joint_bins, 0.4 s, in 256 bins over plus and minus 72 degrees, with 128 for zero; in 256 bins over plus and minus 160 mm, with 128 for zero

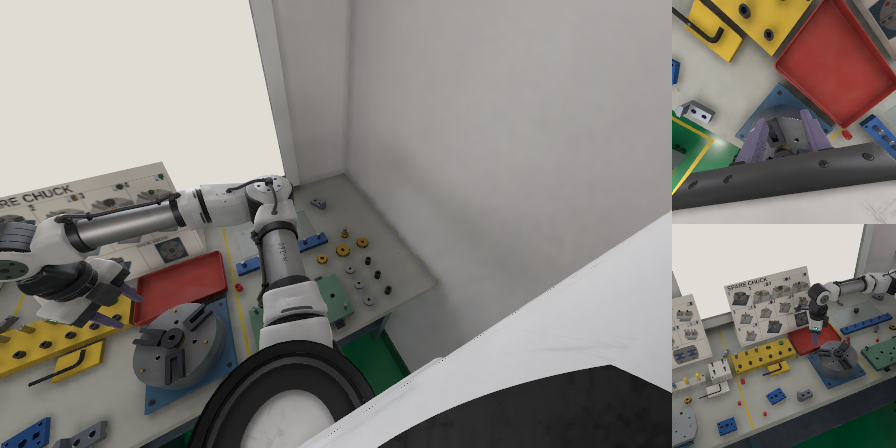R joints 15 89 -83 110 92 -98 41, 600 296 988, 0 -1 -100, 81 -59 0, 46. Torso joints 686. Base. Head -26 49. Camera 241 -34 1475, 60 -29 -75, -44 -90 0

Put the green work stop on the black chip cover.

113 128 127 98 124 129 121 106 128 128 128 128 128 128
